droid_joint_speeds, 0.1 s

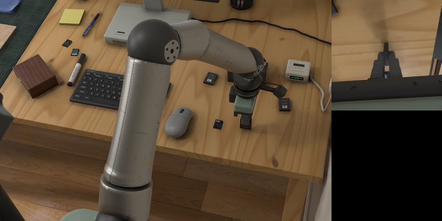R joints 2 35 -22 107 19 42 55, 510 -169 791, 0 0 -100, -100 0 0, 8. Torso joints 419. Camera -358 -312 1934, 58 25 -78, 29 -95 -10

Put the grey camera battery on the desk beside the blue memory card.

[0.02, 0.03, 0.01, -0.01, 0.01, -0.02, -0.02, 1.00, 0.000]
